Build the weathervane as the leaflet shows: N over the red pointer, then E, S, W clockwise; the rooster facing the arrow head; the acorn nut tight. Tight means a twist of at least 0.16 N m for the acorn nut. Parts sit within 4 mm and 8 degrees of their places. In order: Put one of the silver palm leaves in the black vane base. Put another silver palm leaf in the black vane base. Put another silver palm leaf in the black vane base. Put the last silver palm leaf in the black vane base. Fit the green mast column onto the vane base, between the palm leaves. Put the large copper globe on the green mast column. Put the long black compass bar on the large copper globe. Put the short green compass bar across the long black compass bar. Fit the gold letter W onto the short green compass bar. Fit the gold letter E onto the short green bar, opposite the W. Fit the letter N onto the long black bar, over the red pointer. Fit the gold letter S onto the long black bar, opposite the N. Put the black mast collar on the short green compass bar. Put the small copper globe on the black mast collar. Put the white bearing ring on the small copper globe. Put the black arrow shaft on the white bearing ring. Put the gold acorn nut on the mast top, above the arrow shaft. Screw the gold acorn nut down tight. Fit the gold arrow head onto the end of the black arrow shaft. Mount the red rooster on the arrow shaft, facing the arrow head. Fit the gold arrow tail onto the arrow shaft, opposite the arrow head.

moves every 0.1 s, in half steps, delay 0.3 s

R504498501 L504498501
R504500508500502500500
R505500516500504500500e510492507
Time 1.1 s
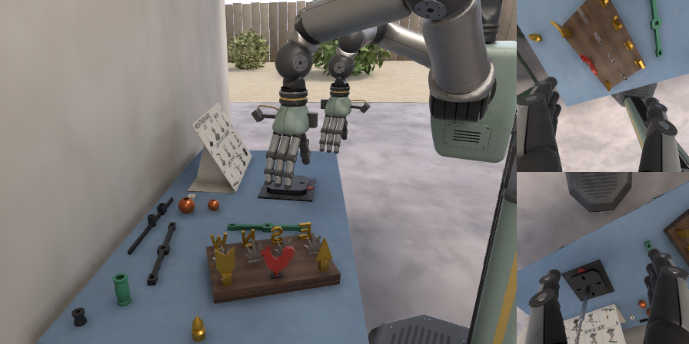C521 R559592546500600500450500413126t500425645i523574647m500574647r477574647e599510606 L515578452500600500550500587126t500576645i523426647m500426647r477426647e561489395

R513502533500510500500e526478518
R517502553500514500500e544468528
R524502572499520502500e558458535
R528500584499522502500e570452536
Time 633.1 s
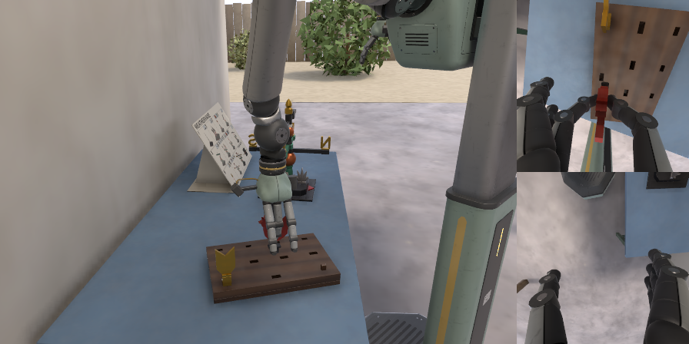C521 R621539649500600500401500516126t500425645i523574647m500574647r477574647e690455629 L503611448501600495477505597004t500512645i523422645m500491647r477422645e508474414

L482452570500488500500
L482450572500488500500
L485450569500486500500
L484448571500486500500
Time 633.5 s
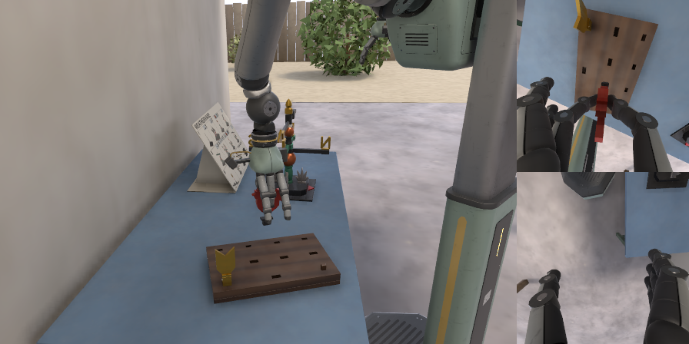C521 R620540649500600500401500516126t500425645i523574647m500574647r477574647e690455629 L499601464502600495468506594004t500512645i523422645m500491647r477422645e506476416

L482450572500488500500
L484454572500488500500
L488458574500486500500
L491460570500486500500
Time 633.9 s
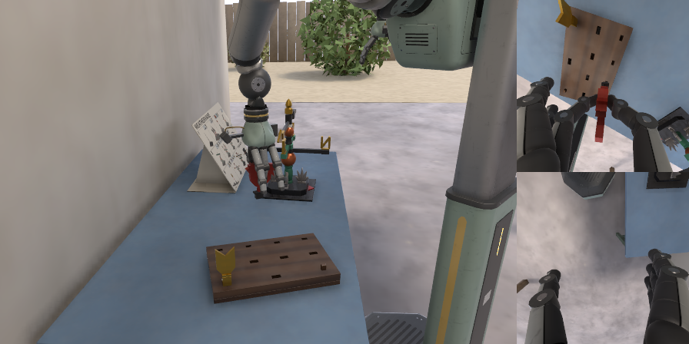C521 R621539649500600500401500516126t500425645i523574647m500574647r477574647e690455629 L495590479502600495458505591004t500512645i523422645m500491647r477422645e501482421

L497470549498490499500
L500480534500494500500e480512531
L501486523e484496524
L500486521500496500500e485490522
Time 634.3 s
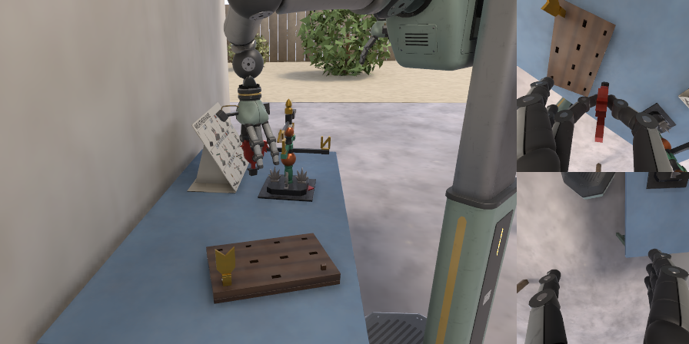C521 R620540649500600500401500516126t500425645i523574647m500574647r477574647e690455629 L492581495503600495449505586004t500512645i523422645m500491647r477422645e495490430

L500486521e484490524
L500486521500496500500e484490524
L500484534500494500500e481488534
L499474558500490500500e471480558
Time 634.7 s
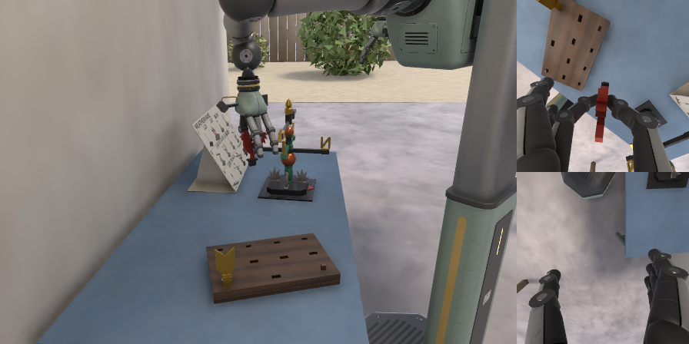C521 R621539649500600500401500516126t500425645i523574647m500574647r477574647e690455629 L492578500503600495447506584004t500512645i523422645m500491647r477422645e492488435

L499466577500486500500e466474577
L502466580500486500500e473468582
L506466581500486500500e476458585
L507464584500484500500e481448588
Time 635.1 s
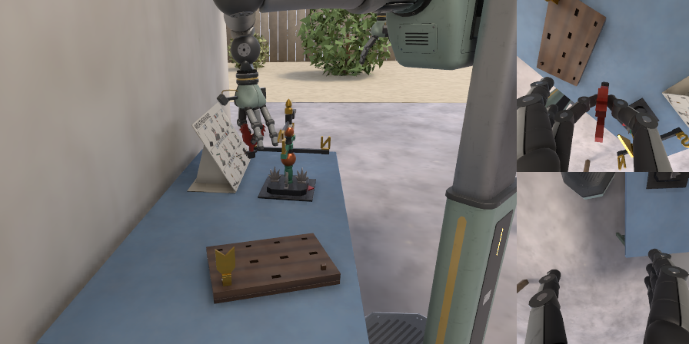C521 R621539649500600500401500516126t500425645i523574647m500574647r477574647e690455629 L491574510503600495442506581004t500512645i523422645m500491647r477422645e487484446

L511466581500484500500e489442589
L511468579502486501500e498436587
L509468580502486501500e504440587
L509468580500484500500e507460584
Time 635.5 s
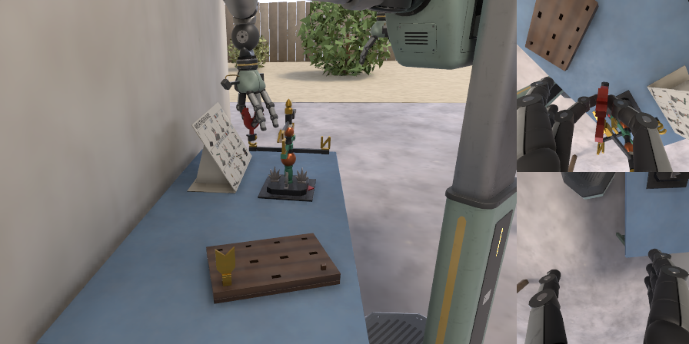C521 R621540649500600500401500516126t500425645i523574647m500574647r477574647e690455629 L492567529504600495433506574004t500512645i523422645m500491647r477422645e483473465

L511470579500484500500e509476580
L511472581502486501500e515468580
L511472581502486501500e521466582
L513472579500486500500
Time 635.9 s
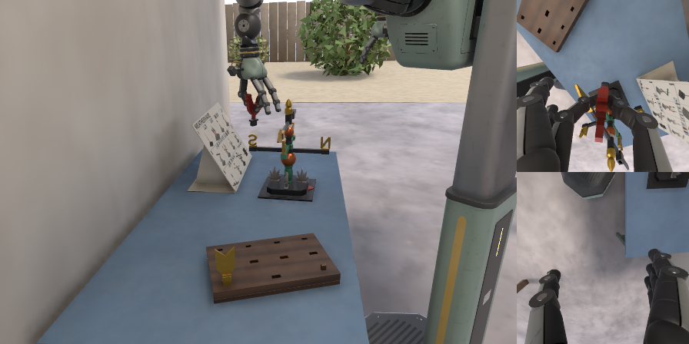C521 R621540649500600500401500516126t500425645i523574647m500574647r477574647e690455629 L494560547504600496424506565004t500512645i523422645m500491647r477422645e484463483

L517472581501484498500
L519476581503484499500
L521480580502484501500e533486577
L526480577502484501500e541478578
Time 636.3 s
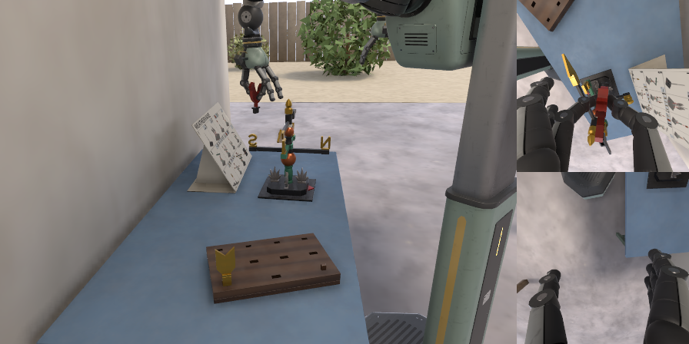C521 R621540649500600500401500516126t500425645i523574647m500574647r477574647e690455629 L496554565505600496418506556004t500512645i523422645m500491647r477422645e489458500

L533480577502484501500e543486576
L540488575503484499500
L545494572503486499500
L546496567503486499500
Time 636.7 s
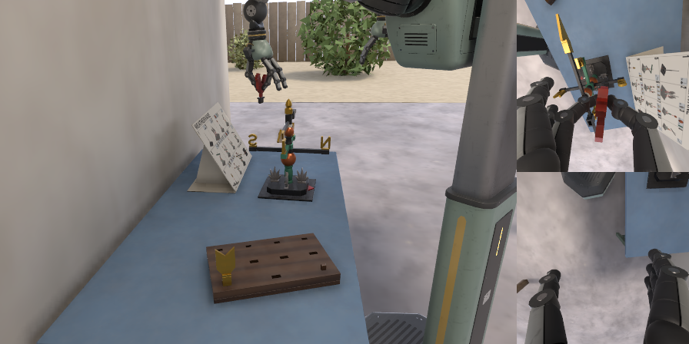C521 R621540649500600500401500516126t500425645i523574647m500574647r477574647e690455628 L501550583506600498411506546004t500512645i523422645m500491647r477422645e496455516

L551498564503484499500
L554502563503484499500
L556504561503486499500
L556508557503486499500
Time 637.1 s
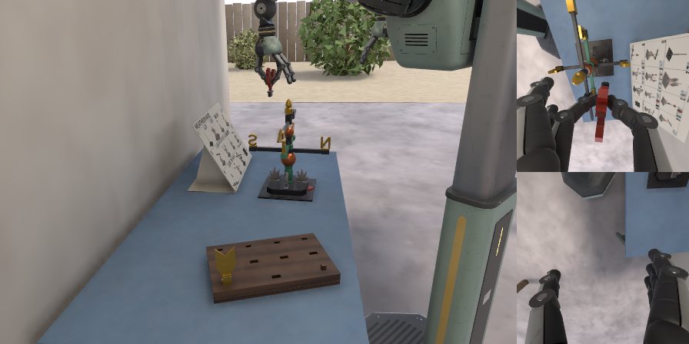C521 R621540649500600500401500516126t500425645i523574647m500574647r477574647e690455628 L511549600507600499407507535003t500512645i523422645m500491647r477422645e505457529

L553516544502490501500
L546526521500494500500
L532526499
L519520491
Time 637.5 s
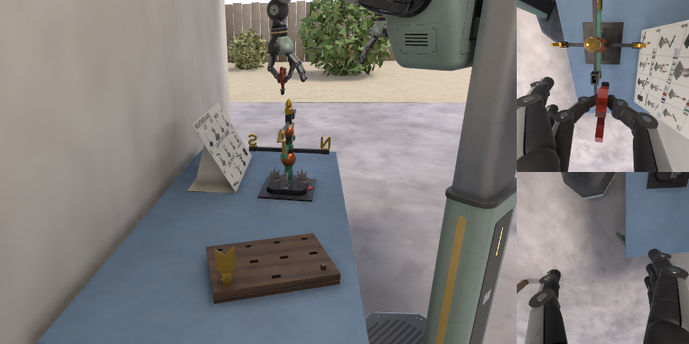C521 R621540649500600500401500516126t500425645i523574647m500574647r477574647e690455628 L523551614508600501403507525003t500512645i523422645m500491647r477422645e515462541

L509510492
hold
hold
L501498496
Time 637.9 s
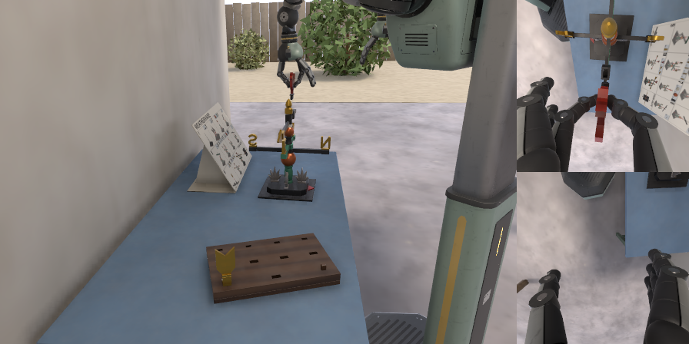C521 R621540649500600500401500516126t500425645i523574647m500574647r477574647e690455628 L530556615507600501403507523003t500512645i523422645m500491647r477422645e515465542

hold
L500500494
L498504493
L499510491
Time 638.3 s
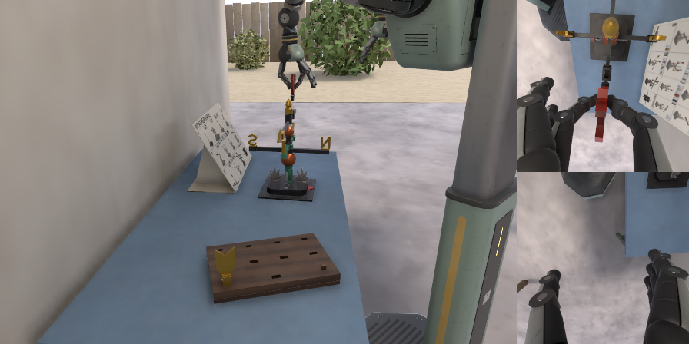C521 R621540649500600500401500516126t500425645i523574647m500574647r477574647e690455628 L530557615508600501403507523003t500512645i523422645m500491647r477422645e515465542

L499512491
L499510491501498498500
L499508491
L499508491
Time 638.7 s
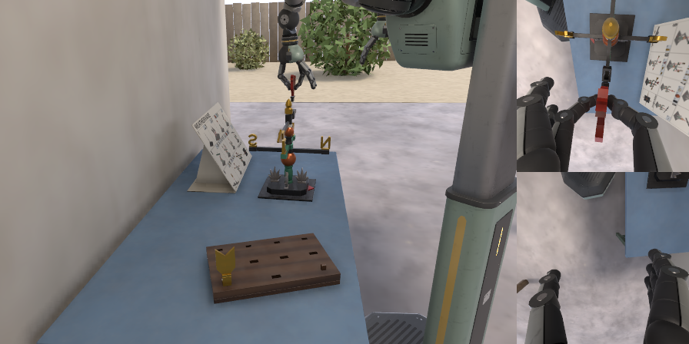C521 R621540649500600500401500516126t500425645i523574647m500574647r477574647e690455628 L530559614508600501403507523003t500512645i523422645m500491647r477422645e514466542

L499510491e505502506
L499510491498500499500
L499510491
L499510491
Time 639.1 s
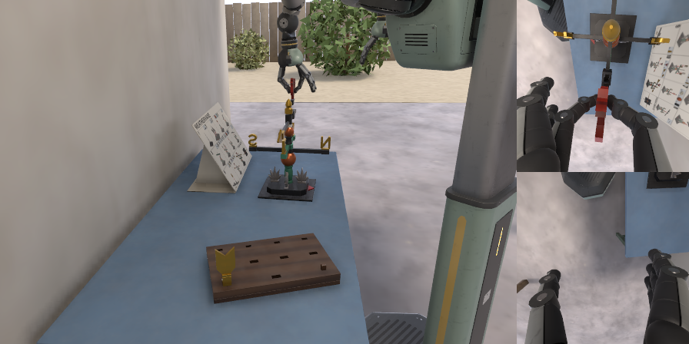C521 R621540649500600500401500516126t500425645i523574647m500574647r477574647e690455628 L530561613508600501403508522003t500512645i523422645m500491647r477422645e513467541

L499510491
L499506491501500498500
L498502493
hold
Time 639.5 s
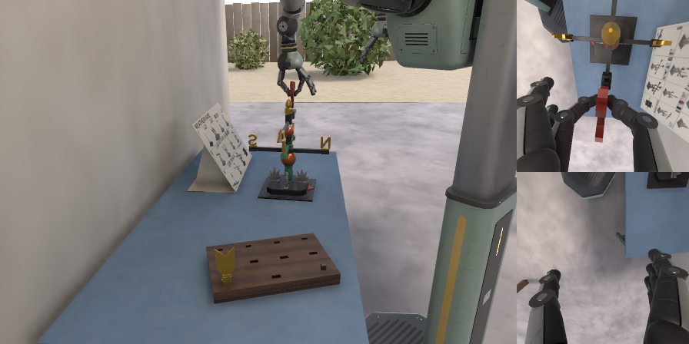C521 R621540649500600500401500516126t500425645i523574647m500574647r477574647e690455629 L529564612509600500403508522003t500512645i523422645m500491647r477422645e513468541

hold
hold
hold
hold
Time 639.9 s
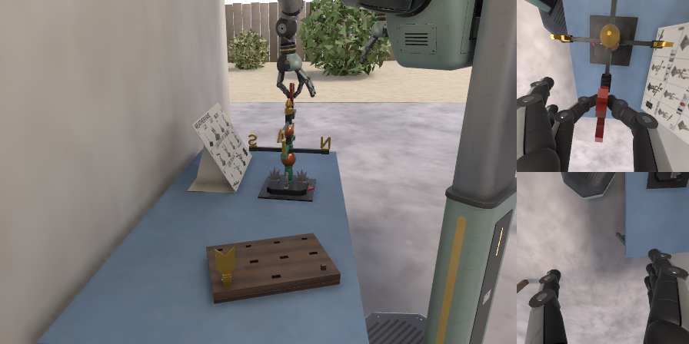C521 R621540649500600500401500516126t500425645i523574647m500574647r477574647e690455629 L529565612510600500403509522003t500512645i523422645m500491647r477422645e512469541

hold
L500496494
hold
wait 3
L501502498
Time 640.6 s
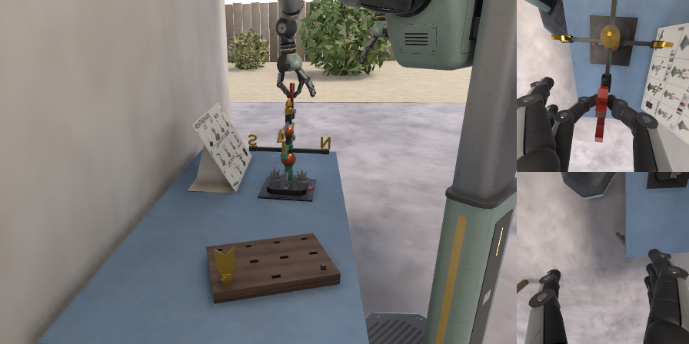C521 R621540649500600500401500516126t500425645i523574647m500574647r477574647e690455629 L529564611510600500403509522003t500512645i523422645m500491647r477422645e512468541

hold
L501502498
L499502497499500502500
L499502496
L499502496
L499502496
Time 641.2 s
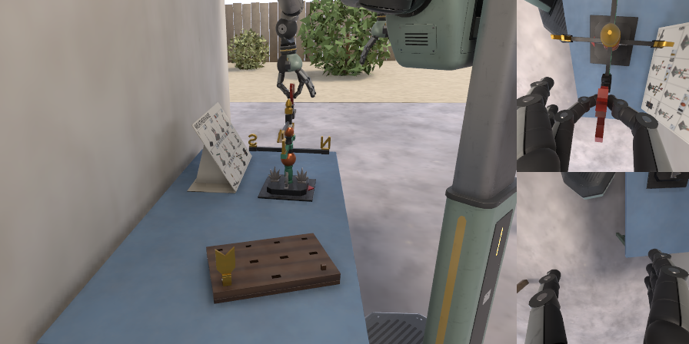C521 R621540649500600500401500516126t500425645i523574647m500574647r477574647e690455629 L529565612509600500403509522003t500512645i523422645m500491647r477422645e513469542

L499502496
L499502496
L501504496
L501506498
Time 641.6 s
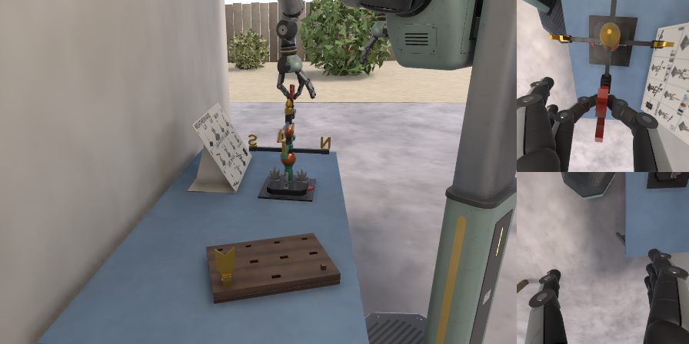C521 R621540649500600500401500516126t500425645i523574647m500574647r477574647e690455629 L529566612509600499403509522003t500512645i523422645m500491647r477422645e513469542

L501506496
L499506496
L499506496
L499506496
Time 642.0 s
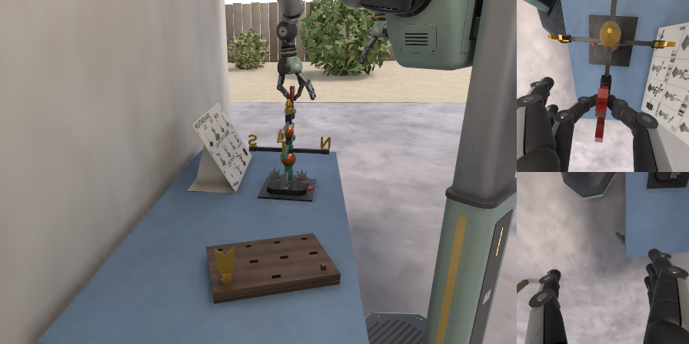C521 R621540649500600500401500516126t500425645i523574647m500574647r477574647e690455629 L529568612509600499403509522003t500512645i523422645m500491647r477422645e513470542

L499504496
L499504496
L499504496
L499506496
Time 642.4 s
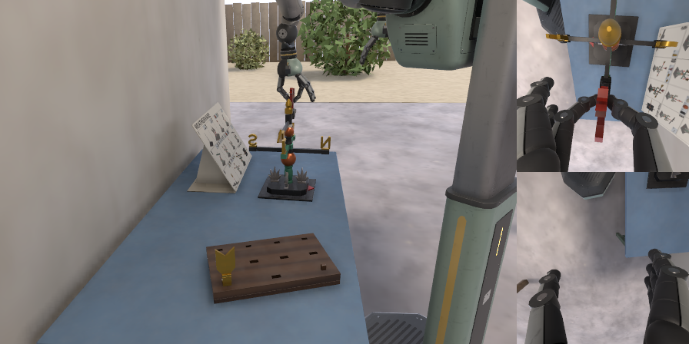C521 R621540649500600500401500516126t500425645i523574647m500574647r477574647e690455629 L529570612509600499403509522003t500512645i523422645m500491647r477422645e513471542

hold
L499498496
hold
hold
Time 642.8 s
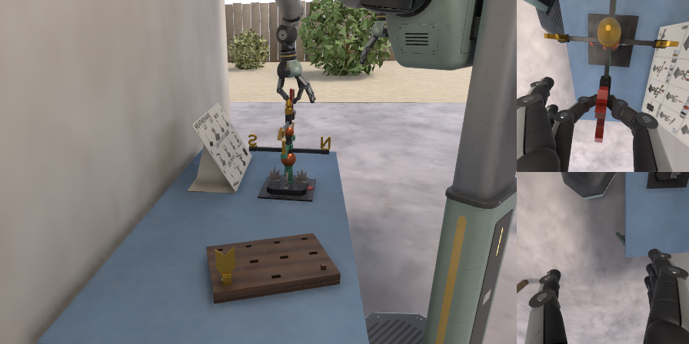C521 R621540649500600500401500516126t500425645i523574647m500574647r477574647e690455629 L529570612509600500403509522003t500512644i523422645m500491647r477422645e513472542

hold
L501498496
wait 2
L501498496500502500500
L504498495500504500500
L508498494502508501500
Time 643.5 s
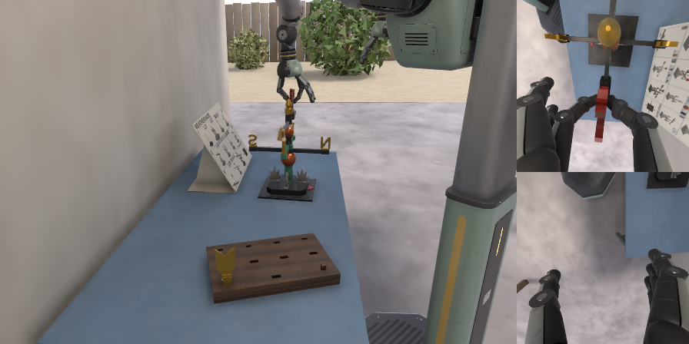C521 R621540649500600500401500516126t500425645i523574647m500574647r477574647e690455629 L529570612509600499403509522003t500512644i523422645m500491647r477422645e513472542

L511498493502512501500
L511496493500514500500
L509496492500516500500
L511498493500516500500
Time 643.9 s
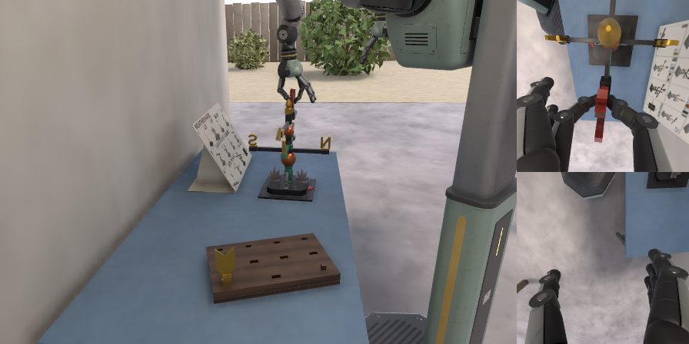C521 R621540649500600500401500516126t500425645i523574647m500574647r477574647e690455629 L530570612508600499404508527003t500512644i523422645m500491647r477422645e513471542

L511498493500514500500
L511500493500514500500
L511500493500514500500
L511498493500514500500
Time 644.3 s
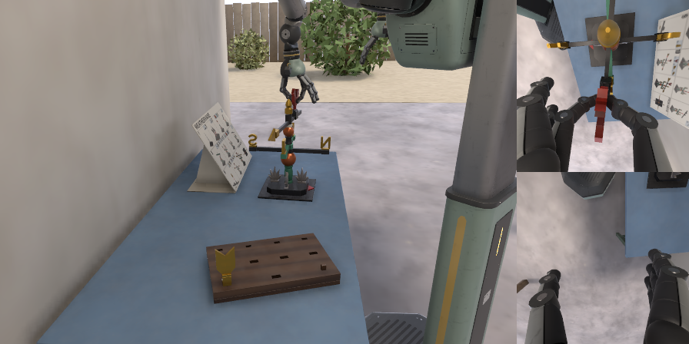C521 R621540649500600500401500516126t500425645i523574647m500574647r477574647e690455629 L532570611508600498408508538003t500512644i523422645m500491647r477422645e514470543

L511498493500516500500
L509500490500516500500
L509500490500514500500
L509498490500514500500
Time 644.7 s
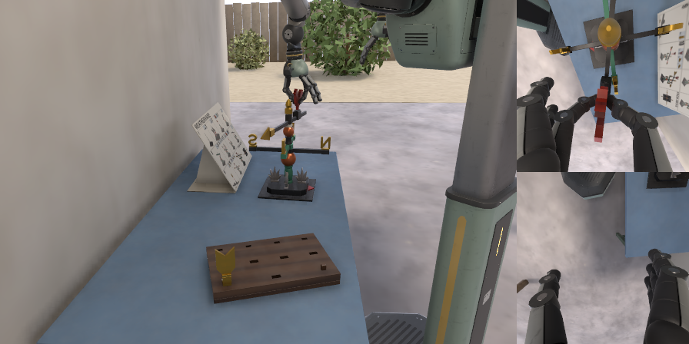C521 R621540649500600500401500516126t500425645i523574647m500574647r477574647e690455629 L534570610508600497412508546003t500512644i523422645m500491647r477422645e515470543

L510498488500514500500
L510498488501514498500
L510498488501516498500
L509498490500514500500
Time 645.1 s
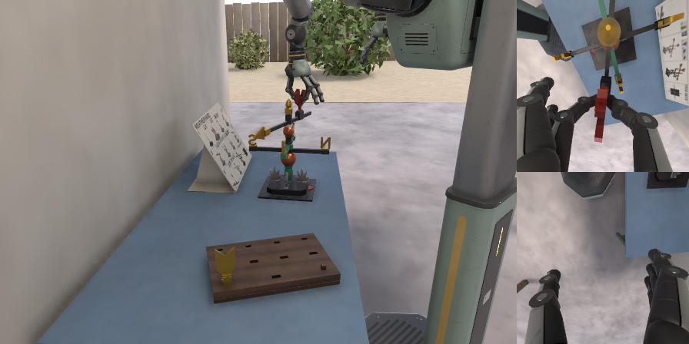C521 R621540649500600500401500516126t500425645i523574647m500574647r477574647e690455629 L537570609507600496418508557003t500512644i523422645m500491647r477422645e515468544

L509500490500514500500
L510500488500514500500
L508498488500514500500
L507498490500514500500
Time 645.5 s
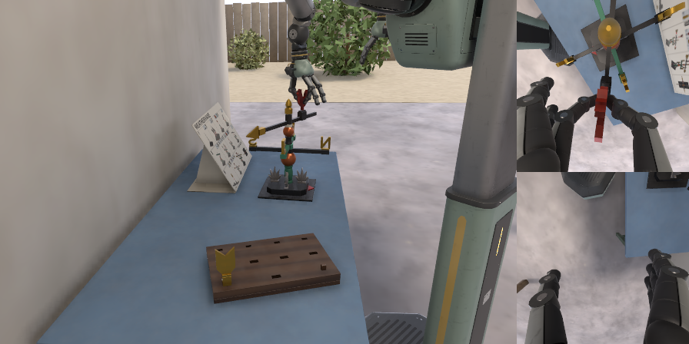C521 R621540649500600500401500516126t500425645i523574647m500574647r477574647e690455629 L539570607507600495425509566003t500512644i523422645m500491647r477422645e516467544

L508500488500514500500
L506498487500516500500t500483492m500529483
L506498487500516500500
L506498487500514500500
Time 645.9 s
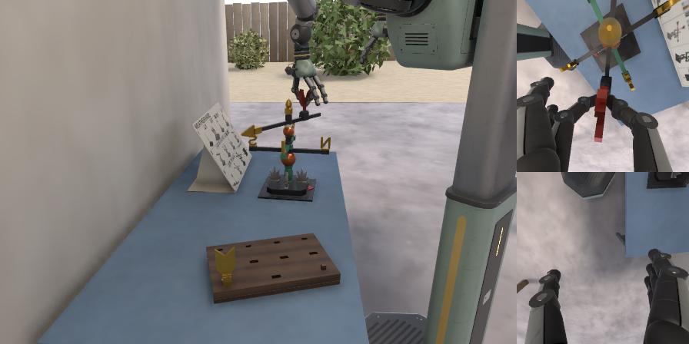C521 R621540649500600500401500516126t500425645i523574647m500574647r477574647e690455629 L541570605507600494433509574003t500512644i523422645m500491647r477422645e516466543

L506498487500514500500
L506498487500514500500
L506498487500514500500
L506498487500516500500
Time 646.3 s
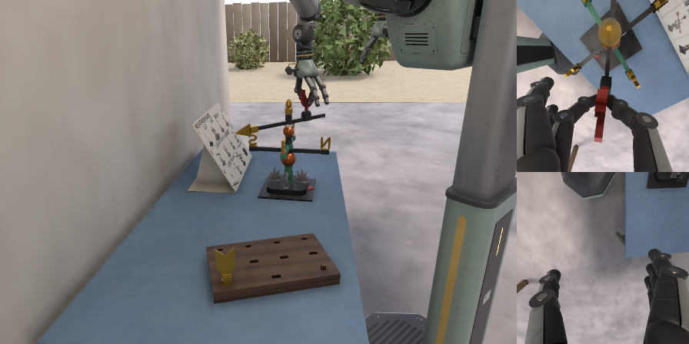C521 R621540649500600500401500516126t500425645i523574647m500574647r477574647e690455629 L542570603506600493442509581003t500512644i523422645m500491647r477422645e516465543

L506498487500514500500
L506498487500514500500e506490502
L505498489502514501500
L504498489500514500500
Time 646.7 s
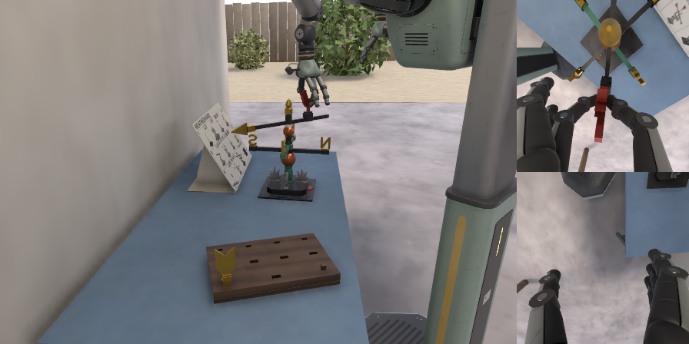C521 R621540649500600500401500516126t500425645i523574647m500574647r477574647e690455629 L543570601505600493452509587003t500512644i523422645m500491647r477422645e516464543

L505500485500516500500
L505498485500516500500
L505498485500514500500
L504498487500514500500
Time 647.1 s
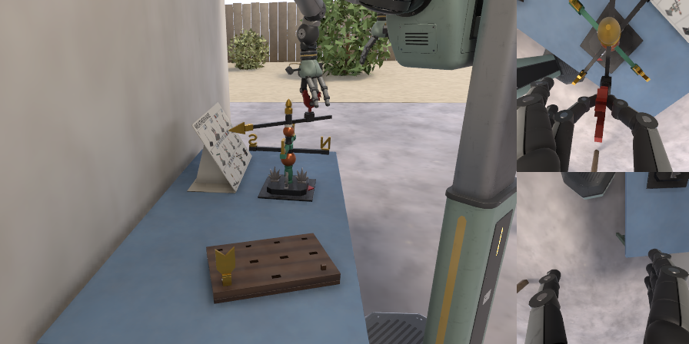C521 R621540649500600500401500516126t500425645i523574647m500574647r477574647e690455629 L544570599504600492461509592003t500512644i523422645m500491647r477422645e516462543

L504498487500514500500
L504498487500514500500
L502498486501514498500
L500498485501516498500
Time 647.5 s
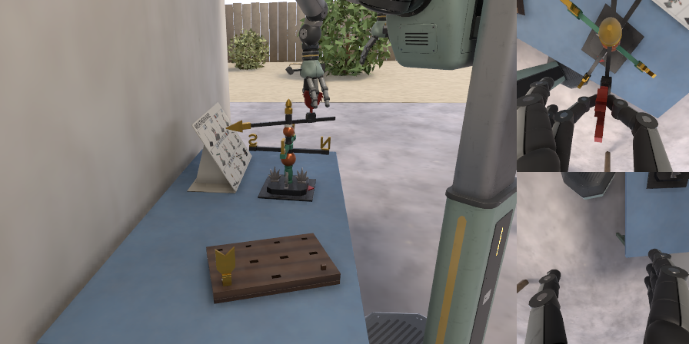C521 R621540649500600500401500516126t500425645i523574647m500574647r477574647e690455629 L545570597503600492472509596003t500512644i523422645m500491647r477422645e516460542

L501500484500516500500
L501500484500514500500
L500498485500514500500
L500498485500514500500
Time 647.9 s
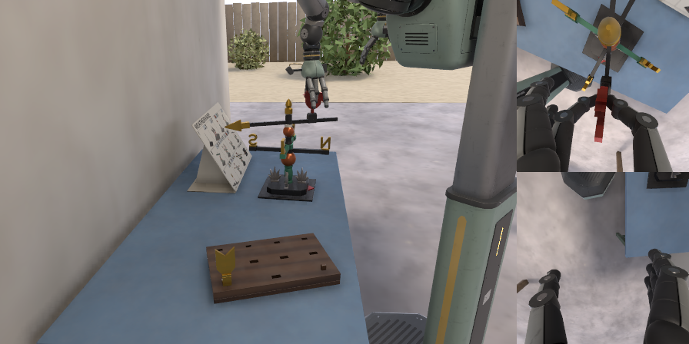C521 R621540649500600500401500516126t500425645i523574647m500574647r477574647e690455629 L546570594503600492483509598003t500512644i523422645m500491647r477422645e516459541

L500498485500514500500
L502498486500516500500
L502500486500516500500
L500500485500514500500
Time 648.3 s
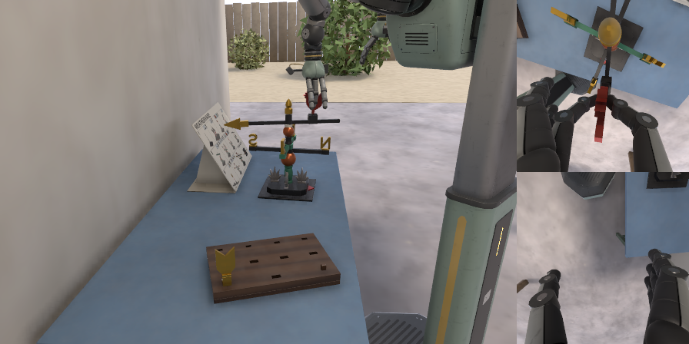C521 R621540649500600500401500516126t500425645i523574647m500574647r477574647e690455629 L546570592502600491494509599003t500512644i523422645m500491647r477422645e516458541

L498498485500514500500
L498498485500514500500
L498498487502514501500
L498498485502514501500
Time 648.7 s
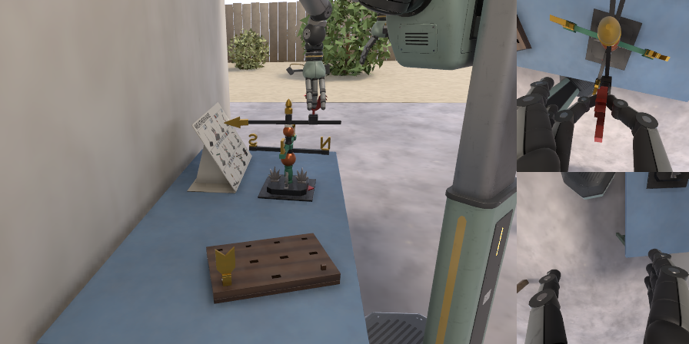C521 R621540649500600500401500516126t500425645i523574647m500574647r477574647e690455629 L546570589501600491505509599003t500512644i523422645m500491647r477422645e515457540

L498498485500514500500
L498500485500514500500
L498500485500514500500e506490500
L498498485500514500500e506490500
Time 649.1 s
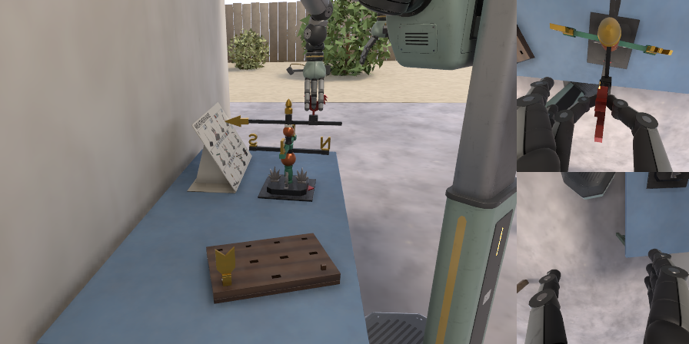C521 R621540649500600500401500516126t500425645i523574647m500574647r477574647e690455629 L546570587499600491516508598003t500512644i523422645m500491647r477422645e515455539

L498498485500516500500
L498500487500516500500
L496500486500514500500
L496498486500514500500
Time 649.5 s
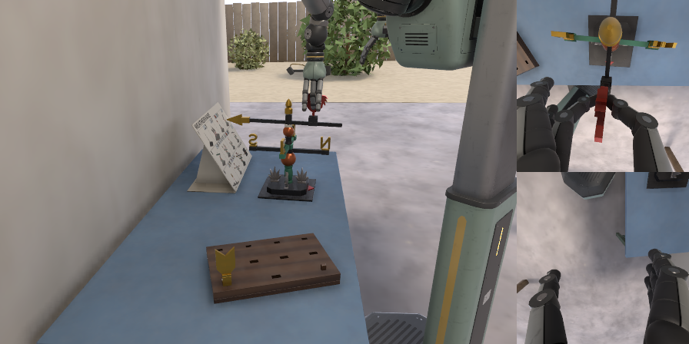C521 R621540649500600500401500516126t500425645i523574647m500574647r477574647e690455629 L546570584498600491527509596003t500512644i523422645m500491647r477422645e515453538

L496498486500514500500
L496500486500514500500
L496498486500516500500
L496498486500516500500
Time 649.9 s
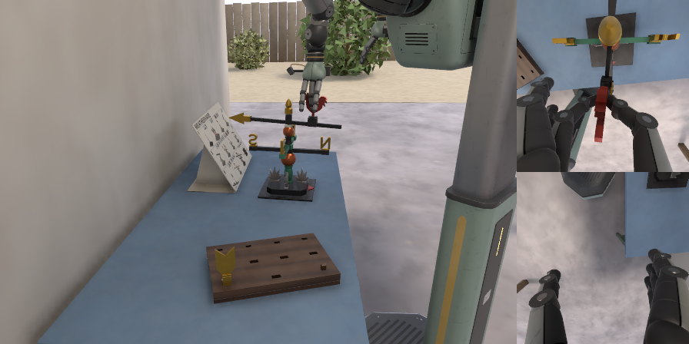C521 R621540649500600500401500516126t500425645i523574647m500574647r477574647e690455629 L545570582497600492538509592003t500512644i523422645m500491647r477422645e515452537

L495500488500514500500
L493500487500514500500
L494500486500514500500
L494498486500514500500
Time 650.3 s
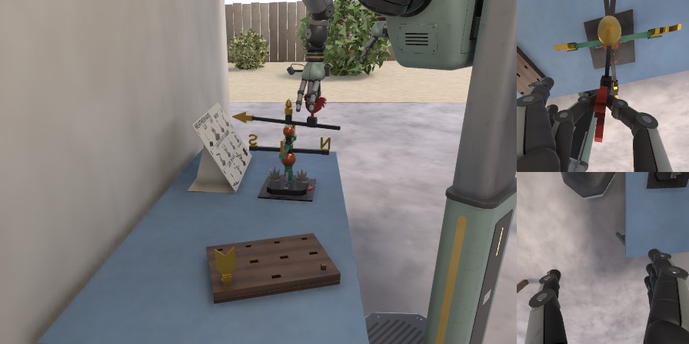C521 R621540649500600500401500516126t500425645i523574647m500574647r477574647e690455629 L544570580496600492548509587003t500512644i523422645m500491647r477422645e514450536

L493498487500514500500
L493500489500514500500
L493500487500514500500
L492498487500514500500
